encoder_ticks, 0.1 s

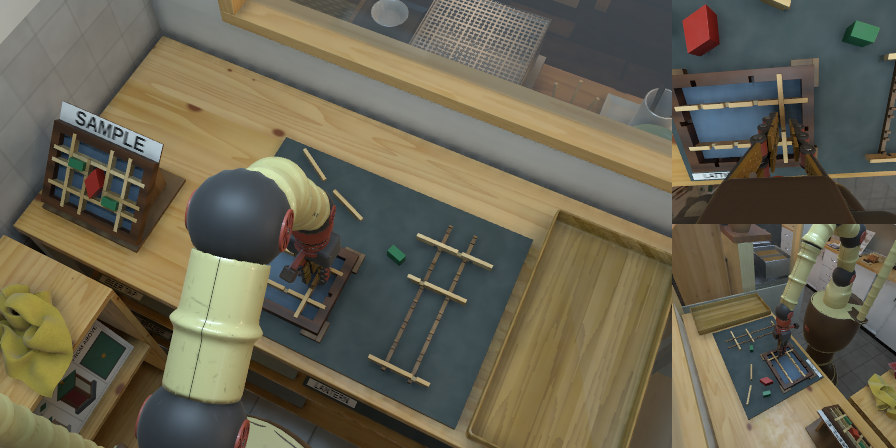R joints -22 15 38 102 1 24 13, 474 181 64, 0 1 -100, 14 -99 -1, 17. Torso joints 255. Camera 77 -187 1352, 35 28 -89, 59 -81 -2
1800,2220,2483,3207,2059,2325,2194,17,255

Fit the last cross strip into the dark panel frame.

1837,2211,2461,3197,2058,2367,2272,22,255
